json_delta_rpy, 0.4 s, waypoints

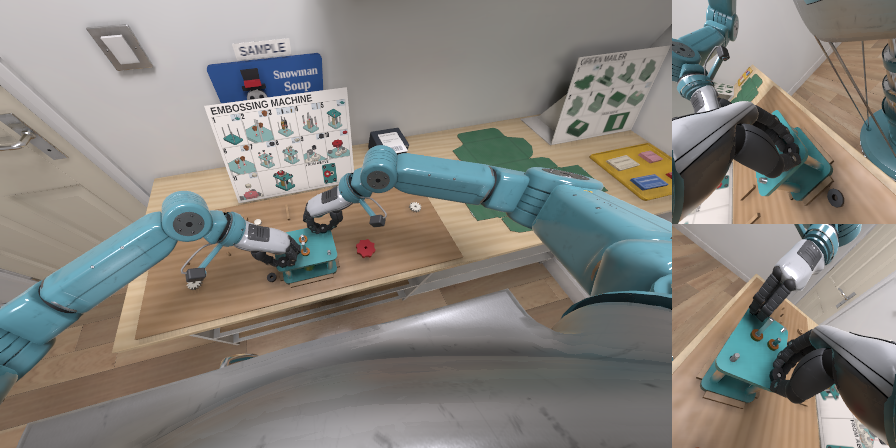R 411 -59 132, 2 5 -100, 27 96 5, 16, tips 13 31 124, 25 61 125, 8 63 126. L 346 56 133, 0 -5 -100, 10 99 -5, 16, tips 19 -32 124, 24 -63 125, 6 -62 125. Base. Camera 112 -17 623, 52 -13 -85, -24 -97 0

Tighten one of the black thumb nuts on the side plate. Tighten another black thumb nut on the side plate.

{"right": {"position": {"x": 0.1, "y": -0.1, "z": 0.0}, "rotation": {"roll": 0.0, "pitch": 0.0, "yaw": -11.2}, "grip": 0.01, "thumb": {"thumb_x": 12.9, "thumb_y": 35.0, "thumb_z": -17.0}, "index": {"index_x": -3.4, "index_y": -15.6, "index_z": -6.2}, "middle": {"middle_x": -2.4, "middle_y": -18.5, "middle_z": -8.7}}, "left": {"position": {"x": -1.2, "y": -1.2, "z": 1.1}, "rotation": {"roll": 0.1, "pitch": 0.1, "yaw": -12.0}, "grip": 0.01, "thumb": {"thumb_x": -5.1, "thumb_y": -34.0, "thumb_z": -16.0}, "index": {"index_x": -2.8, "index_y": 17.0, "index_z": -6.7}, "middle": {"middle_x": -1.4, "middle_y": 15.9, "middle_z": -8.1}}, "base": {"forward": -0.1, "left": 0.0, "turn_left": 0.0}}
